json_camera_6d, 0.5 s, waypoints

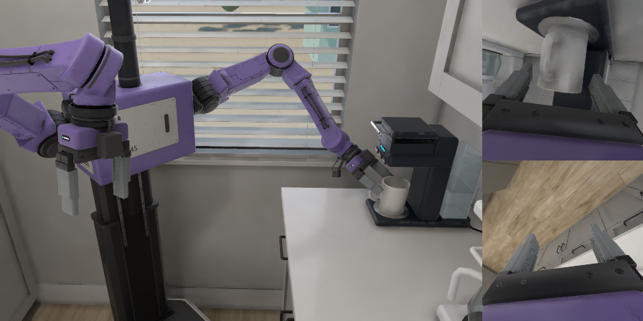R -234 60 633, -8 95 30, 56 -21 80, 84. L 457 74 1250, 68 68 -26, 62 -35 71, 94. Camera 727, 0 -90 -44
{"right": {"position": [-0.234, 0.060, 0.633], "rotation": [-0.823, -0.229, 0.519, 0.562, -0.205, 0.801], "gripper": 0.084}, "left": {"position": [0.457, 0.074, 1.250], "rotation": [-0.392, 0.641, 0.660, 0.617, -0.349, 0.706], "gripper": 0.094}}

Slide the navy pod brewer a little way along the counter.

{"right": {"position": [-0.201, 0.056, 0.671], "rotation": [-0.947, -0.143, 0.288, 0.299, -0.063, 0.952], "gripper": 0.077}, "left": {"position": [0.410, 0.014, 1.262], "rotation": [-0.326, 0.631, 0.704, 0.717, -0.321, 0.619], "gripper": 0.078}}
